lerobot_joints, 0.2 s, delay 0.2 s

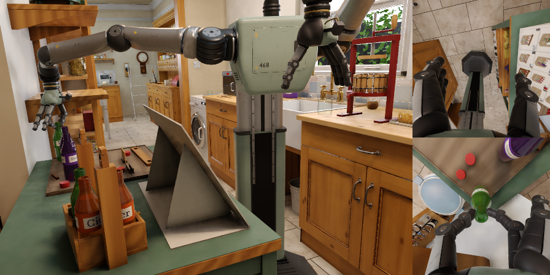R joints 55 112 -118 32 -59 58 49, -106 -876 1015, 1 0 -100, 91 -42 1, 16, tips 0 -18 144, 23 93 137, 0 16 146, -23 93 137. L joints 128 4 -105 90 -77 37 -94, 484 -41 1176, 0 0 -100, 0 -100 0, 126, tips 0 76 145, 23 -74 147, 0 -74 147, -23 -74 147. Torso joints 781. Base. Camera 1215 -406 1227, -97 11 -23, 13 99 -5
{"right_j1.pos": 54.8, "right_j2.pos": 111.6, "right_j3.pos": -118.1, "right_j4.pos": 31.9, "right_j5.pos": -58.9, "right_j6.pos": 57.7, "right_j7.pos": 48.7, "right_grip.pos": 13, "right_thumb_x.pos": 0.0, "right_thumb_y.pos": -17.6, "right_thumb_z.pos": 144.3, "right_index_x.pos": 23.0, "right_index_y.pos": 92.5, "right_index_z.pos": 137.3, "right_middle_x.pos": 0.0, "right_middle_y.pos": 16.4, "right_middle_z.pos": 145.9, "right_ring_x.pos": -23.0, "right_ring_y.pos": 92.9, "right_ring_z.pos": 137.3, "left_j1.pos": 127.6, "left_j2.pos": 3.6, "left_j3.pos": -105.4, "left_j4.pos": 90.1, "left_j5.pos": -77.2, "left_j6.pos": 37.5, "left_j7.pos": -94.3, "left_grip.pos": 100, "left_thumb_x.pos": 0.0, "left_thumb_y.pos": 75.7, "left_thumb_z.pos": 144.9, "left_index_x.pos": 23.0, "left_index_y.pos": -74.1, "left_index_z.pos": 146.5, "left_middle_x.pos": 0.0, "left_middle_y.pos": -74.1, "left_middle_z.pos": 146.5, "left_ring_x.pos": -23.0, "left_ring_y.pos": -74.1, "left_ring_z.pos": 146.5, "t1.pos": 780.5, "forward.pos": 0.0, "left.pos": 0.0, "turn_left.pos": 0.0}

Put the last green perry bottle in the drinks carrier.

{"right_j1.pos": 51.6, "right_j2.pos": 112.2, "right_j3.pos": -115.5, "right_j4.pos": 31.8, "right_j5.pos": -60.3, "right_j6.pos": 58.9, "right_j7.pos": 47.6, "right_grip.pos": 1, "right_thumb_x.pos": 0.0, "right_thumb_y.pos": 0.4, "right_thumb_z.pos": 136.2, "right_index_x.pos": 23.0, "right_index_y.pos": 80.6, "right_index_z.pos": 143.9, "right_middle_x.pos": 0.0, "right_middle_y.pos": -10.0, "right_middle_z.pos": 133.4, "right_ring_x.pos": -23.0, "right_ring_y.pos": 82.9, "right_ring_z.pos": 142.7, "left_j1.pos": 127.5, "left_j2.pos": 3.7, "left_j3.pos": -105.4, "left_j4.pos": 90.2, "left_j5.pos": -77.1, "left_j6.pos": 37.4, "left_j7.pos": -94.3, "left_grip.pos": 100, "left_thumb_x.pos": 0.0, "left_thumb_y.pos": 75.8, "left_thumb_z.pos": 144.9, "left_index_x.pos": 23.0, "left_index_y.pos": -74.1, "left_index_z.pos": 146.5, "left_middle_x.pos": 0.0, "left_middle_y.pos": -74.1, "left_middle_z.pos": 146.5, "left_ring_x.pos": -23.0, "left_ring_y.pos": -74.1, "left_ring_z.pos": 146.5, "t1.pos": 780.6, "forward.pos": 0.0, "left.pos": 0.1, "turn_left.pos": 0.0}
